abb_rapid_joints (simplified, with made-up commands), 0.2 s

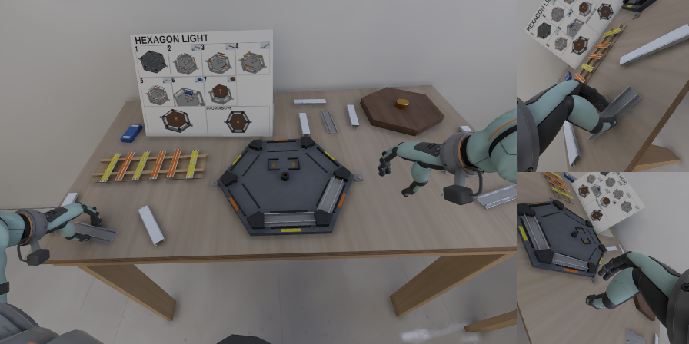R joints 90 63 -77 113 89 -53 43, 507 -80 135, 4 4 -100, 67 74 6, 41, tips 12 12 105, 18 66 106, 4 66 105. L joints -19 21 57 127 90 -104 12, 234 525 14, 5 1 -100, -99 -15 -5, 21, tips 13 -23 104, 18 -56 105, 4 -56 105. Torso joints 230. Base. Head 23 41. Camera 142 33 503, 60 29 -75, 38 -92 -5
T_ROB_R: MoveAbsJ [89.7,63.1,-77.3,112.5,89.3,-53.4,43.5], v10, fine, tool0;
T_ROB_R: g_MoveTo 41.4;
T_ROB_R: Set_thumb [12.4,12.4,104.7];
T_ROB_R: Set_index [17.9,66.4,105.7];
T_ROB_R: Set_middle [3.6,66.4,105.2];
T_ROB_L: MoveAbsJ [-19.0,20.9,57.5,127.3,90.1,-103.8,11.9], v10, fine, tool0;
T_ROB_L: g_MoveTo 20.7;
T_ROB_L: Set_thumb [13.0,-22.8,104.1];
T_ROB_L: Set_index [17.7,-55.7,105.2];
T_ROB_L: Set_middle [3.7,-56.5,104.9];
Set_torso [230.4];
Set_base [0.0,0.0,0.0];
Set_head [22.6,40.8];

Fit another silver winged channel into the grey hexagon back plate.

T_ROB_R: g_MoveTo 41.8;
T_ROB_R: Set_thumb [12.5,12.4,104.7];
T_ROB_R: Set_index [17.9,66.1,105.7];
T_ROB_R: Set_middle [3.6,66.5,105.1];
T_ROB_L: MoveAbsJ [-19.2,21.2,57.5,127.4,90.3,-103.9,12.3], v10, fine, tool0;
T_ROB_L: g_MoveTo 5.9;
T_ROB_L: Set_thumb [13.7,-28.2,102.9];
T_ROB_L: Set_index [17.6,-52.0,104.4];
T_ROB_L: Set_middle [3.7,-54.2,104.3];
